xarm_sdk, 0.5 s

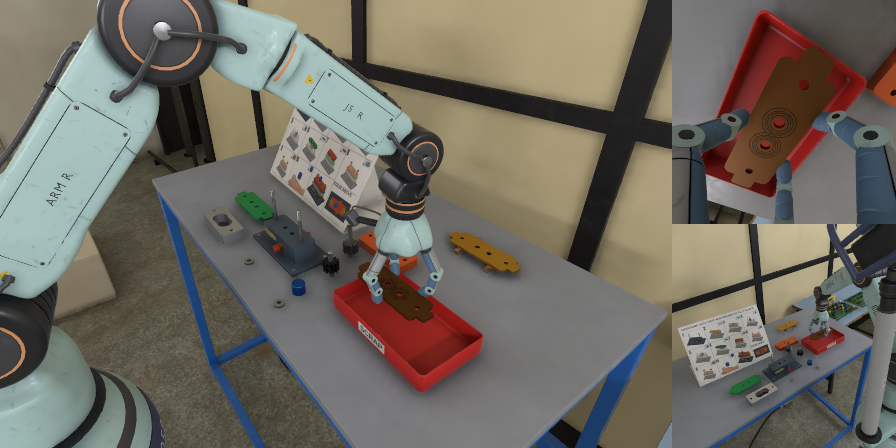R 526 -30 80, -1 1 -100, 99 12 -1, 68, tips 0 -47 147, 34 20 147, -34 20 146. Base. Camera 185 -496 568, 37 76 -53, 89 -46 -4
arm.set_servo_cartesian([525.9, -30.3, 79.6, -179.5, -0.7, 96.9])
arm.set_gripper_position(409)
arm.move_thumb(0.0, -47.0, 146.8)
arm.move_index(34.3, 20.0, 146.5)
arm.move_middle(-34.4, 20.3, 146.3)
base.move(0.0, 0.0, 0.0)

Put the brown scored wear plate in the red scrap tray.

arm.set_servo_cartesian([531.9, -54.9, 69.8, -179.6, -0.4, 96.9])
arm.set_gripper_position(319)
arm.move_thumb(0.0, -35.0, 145.6)
arm.move_index(32.9, 12.5, 145.5)
arm.move_middle(-33.0, 12.8, 145.2)
base.move(-0.2, -0.1, 0.0)
